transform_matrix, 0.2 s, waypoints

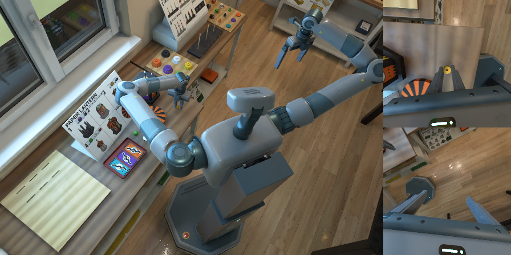R 361 -484 475, 0 0 -100, 0 -100 0, 128. L 565 8 47, 0 0 -100, -71 -70 0, 23. Base. Camera -291 456 1490, 42 -28 -87, -41 -91 9
right matrix: 1.000 0.001 -0.002 0.361 0.001 -1.000 0.003 -0.484 -0.002 -0.003 -1.000 0.475; gripper: 0.128
left matrix: 0.700 -0.714 0.003 0.565 -0.714 -0.700 -0.002 0.008 0.004 0.000 -1.000 0.047; gripper: 0.023
base: 0.000 0.000 0.000

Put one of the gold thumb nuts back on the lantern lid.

right matrix: 1.000 0.001 -0.001 0.360 0.001 -1.000 0.001 -0.484 -0.001 -0.001 -1.000 0.475
left matrix: 0.803 -0.595 0.002 0.578 -0.595 -0.803 -0.001 0.026 0.002 0.000 -1.000 0.106; gripper: 0.000
